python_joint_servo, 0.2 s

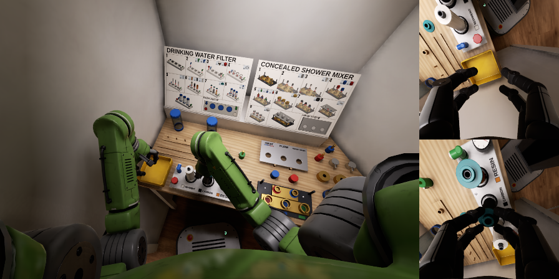R joints -33 -29 52 92 116 151 11, 346 -30 156, 3 -1 -100, -76 64 -3, 14, tips 19 -15 146, 18 16 147, -18 16 146, -18 -19 147. L joints 2 -40 76 82 106 164 60, 386 209 215, 0 0 -100, -72 69 0, 41, tips 19 29 147, 18 -28 146, -18 -28 147, -18 28 146. Torso joints 832. Base. Camera 99 -7 843, 51 -6 -86, -12 -99 0
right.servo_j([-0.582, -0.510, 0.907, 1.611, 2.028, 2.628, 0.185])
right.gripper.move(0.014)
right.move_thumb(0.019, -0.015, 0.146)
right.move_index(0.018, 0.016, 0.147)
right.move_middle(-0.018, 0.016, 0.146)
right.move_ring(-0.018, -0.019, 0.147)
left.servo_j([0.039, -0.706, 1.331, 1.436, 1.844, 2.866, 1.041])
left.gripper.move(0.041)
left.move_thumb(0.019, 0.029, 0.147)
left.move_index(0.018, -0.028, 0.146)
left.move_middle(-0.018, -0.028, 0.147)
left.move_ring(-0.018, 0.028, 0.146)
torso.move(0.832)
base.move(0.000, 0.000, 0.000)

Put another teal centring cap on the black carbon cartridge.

right.servo_j([-0.582, -0.500, 0.884, 1.617, 2.041, 2.611, 0.200])
right.gripper.move(0.000)
right.move_thumb(0.018, -0.009, 0.144)
right.move_index(0.018, 0.006, 0.143)
right.move_middle(-0.018, 0.007, 0.143)
right.move_ring(-0.018, -0.006, 0.143)
left.move_index(0.018, -0.029, 0.146)
left.move_middle(-0.018, -0.029, 0.147)
left.move_ring(-0.018, 0.028, 0.147)
